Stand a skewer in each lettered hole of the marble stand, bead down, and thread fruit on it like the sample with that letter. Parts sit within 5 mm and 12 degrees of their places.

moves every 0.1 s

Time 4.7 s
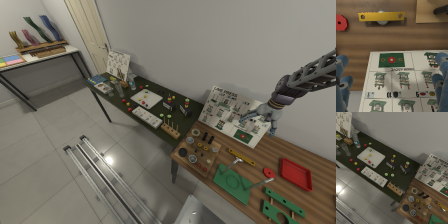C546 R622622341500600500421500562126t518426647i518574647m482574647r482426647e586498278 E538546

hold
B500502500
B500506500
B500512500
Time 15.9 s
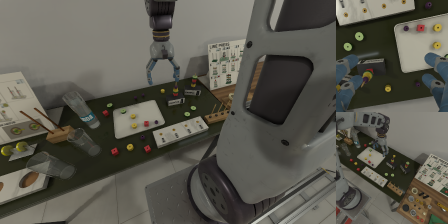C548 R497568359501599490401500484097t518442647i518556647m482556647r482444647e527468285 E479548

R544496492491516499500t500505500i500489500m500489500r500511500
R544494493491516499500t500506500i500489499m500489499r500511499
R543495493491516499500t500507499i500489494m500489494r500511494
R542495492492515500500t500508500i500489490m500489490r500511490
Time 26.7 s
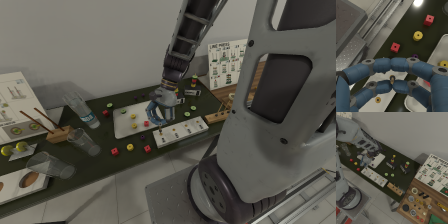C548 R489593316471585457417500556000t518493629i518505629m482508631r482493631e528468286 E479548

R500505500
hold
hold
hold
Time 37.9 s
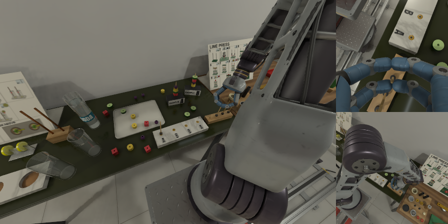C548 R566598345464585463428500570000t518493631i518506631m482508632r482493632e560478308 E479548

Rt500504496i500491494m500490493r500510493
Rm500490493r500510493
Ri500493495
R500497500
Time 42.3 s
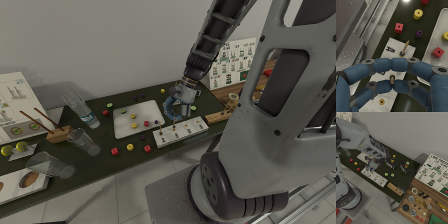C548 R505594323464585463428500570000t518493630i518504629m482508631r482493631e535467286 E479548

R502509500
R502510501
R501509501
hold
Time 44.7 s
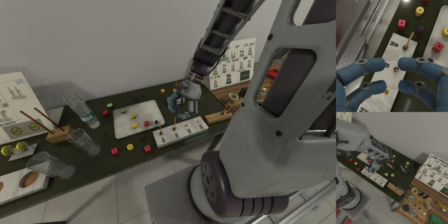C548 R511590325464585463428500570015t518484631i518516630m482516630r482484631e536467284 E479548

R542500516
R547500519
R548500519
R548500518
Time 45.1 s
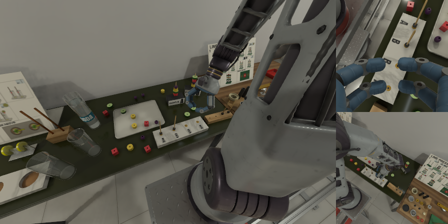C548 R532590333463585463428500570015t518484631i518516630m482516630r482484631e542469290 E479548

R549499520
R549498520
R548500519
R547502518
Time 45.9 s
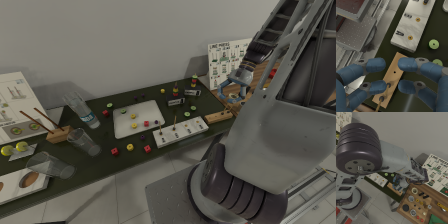C548 R569590346463585463428500570015t518484631i518516630m482516630r482484631e560476305 E479548

R519499506
R511499503
R505500502
hold
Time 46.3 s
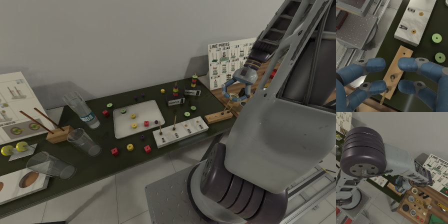C548 R575590348464585463428500570015t518484631i518516630m482516630r482484631e563478307 E479548

hold
hold
hold
R500505500
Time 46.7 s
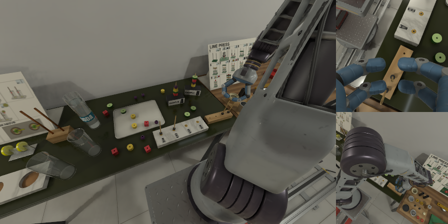C548 R575590348464585463428500570015t518484631i518516630m482516630r482484631e563478307 E479548

R499511500
R500516500
R501518500
R500515500
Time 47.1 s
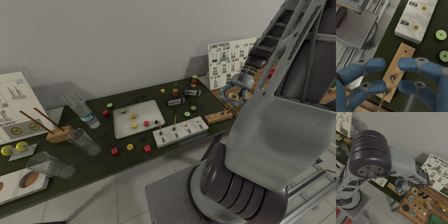C548 R575597348464585462428500570015t518484631i518516630m482516630r482484631e564480310 E479548

R499510500
hold
R500501500
hold
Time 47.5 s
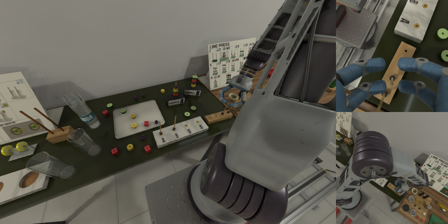C548 R575599348464585463428500570015t518484631i518516630m482516630r482484631e565481311 E479548

hold
hold
Rt500504500i500497500m500497500r500504500
Rt500505500i500495500m500495500r500505500
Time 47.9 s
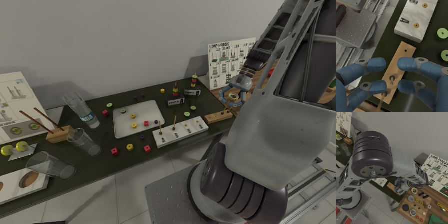C548 R575599348464585463428500570012t518486631i518514630m482515630r482486631e565481311 E479548

Rt500505500r500505500
Rt500504500i500495500m500495500r500505500
Rt500503500i500495500m500495500r500505500
Rt500503500i500495500m500495500r500505500
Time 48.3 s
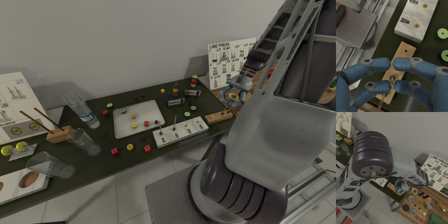C548 R575599348464585463428500570002t518491631i518509630m482510630r482491631e565481311 E479548

Rt500504500i500495500m500495500r500505500
Rt500504500m500496500
Rt500500498i500498498m500497498r500503497
Rt500502497i500495496m500494496r500506495
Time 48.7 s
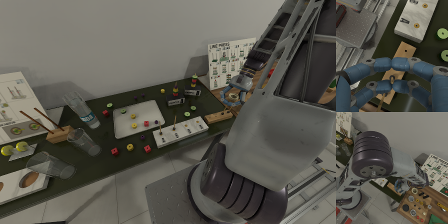C548 R575599348464585463428500570000t518493631i518506630m482508631r482493631e565481311 E479548

Rt500504496i500492494m500491494r500510493
Rm500491494
hold
R500497500
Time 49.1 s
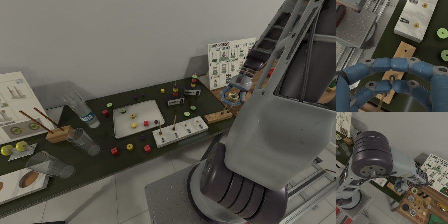C548 R575599348464585462428500570000t518494630i518505629m482508631r482492631e565481311 E479548

R500490500
R500482500
R499475500
R493476498
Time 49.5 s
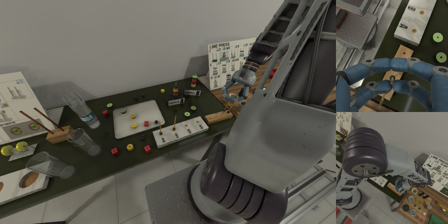C548 R575590348464586463428500570000t518494630i518505629m482508631r482492631e563478307 E479548

R484482494
R471490490
R457495485
R450499482
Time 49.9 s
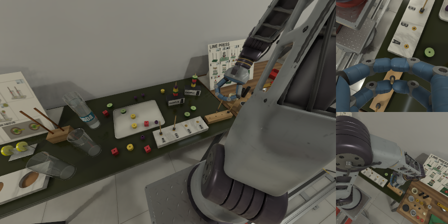C548 R560586343464586462428500569000t518494630i518505629m482508631r482492631e555474300 E479548

R449500480
R449501480
R448502479
R450502480
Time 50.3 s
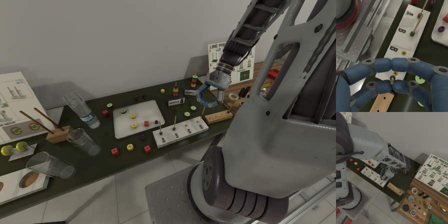C548 R538587334465586462428501569000t518494630i518505629m482508631r482492631e546469292 E479548

R454501482
R462502485
R472506489
R483509494
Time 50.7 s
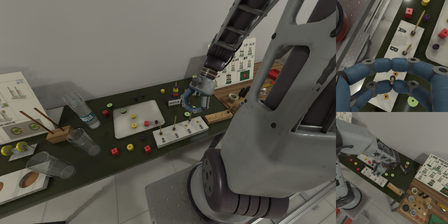C548 R523589329464586462428501569000t518494630i518505629m482508631r482492631e540467286 E479548

R492510498
R498507499
hold
hold
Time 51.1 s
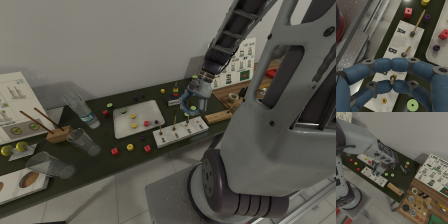C548 R522591328464585462428500570000t518494630i518505629m482508631r482492631e540468288 E479548

hold
hold
hold
R498503501
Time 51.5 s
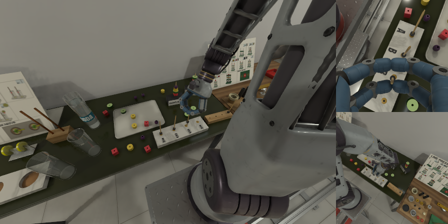C548 R522591328464585463428500570000t518494630i518505629m482508631r482492631e540468288 E479548

R497505503
R497504502
hold
hold
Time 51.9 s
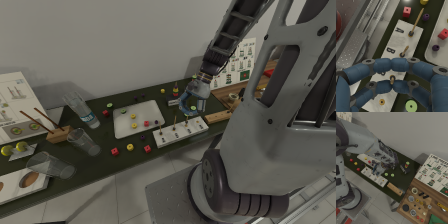C548 R521593329464585462428500570000t518494630i518505629m482508631r482492631e539468290 E479548

hold
hold
R501502500
R502505499
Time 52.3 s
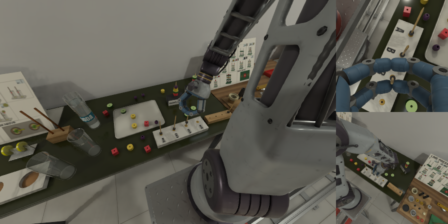C548 R521593329464585462428500570000t518494630i518505629m482508631r482492631e540468290 E479548

hold
hold
hold
hold
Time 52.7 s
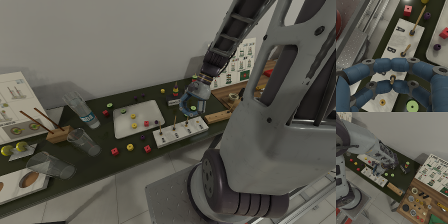C548 R521594329464585463428500570000t518494630i518505629m482508631r482492631e540469291 E479548

hold
R500505500
R501510501
R501511501
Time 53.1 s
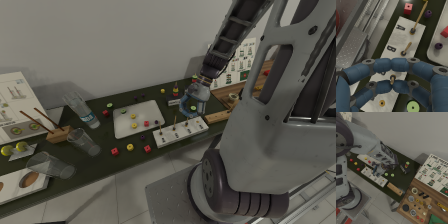C548 R522597329464585462428500570000t518494630i518505629m482508631r482492631e540469293 E479548

R500509501
hold
R500502500
hold
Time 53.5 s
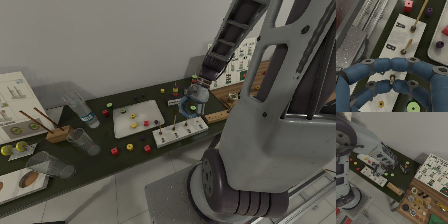C548 R522599329464585462428500570000t518494630i518505629m482508631r482492631e540470295 E479548

hold
Rr500510494
Rt500501499i500497498m500495496r500505496
Rt500495500i500505500m500503498r500498498
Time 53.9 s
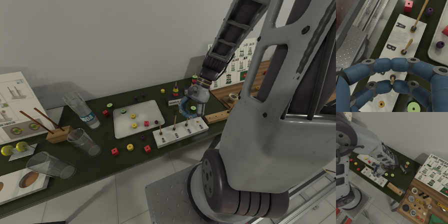C548 R522599329464585463428500570000t518493630i518505629m482508630r482492631e540470295 E479548

Rt500491502i500510502m500508500r500492500
Ri500510502m500509501r500491501
Rt500495500i500507501m500506501r500493501
Rr500497500
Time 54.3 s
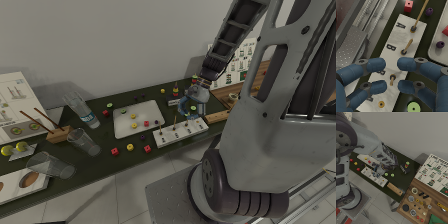C548 R522599329464585463428500570015t518484631i518515631m482516630r482484631e540470295 E479548

hold
hold
hold
R500494500
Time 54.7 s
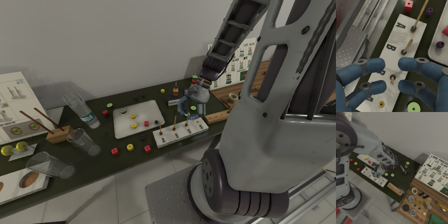C548 R522599329464585463428500570016t518484630i518516631m482516630r482484631e540470295 E479548

R501487501
R506482503
R514481506
R526487510
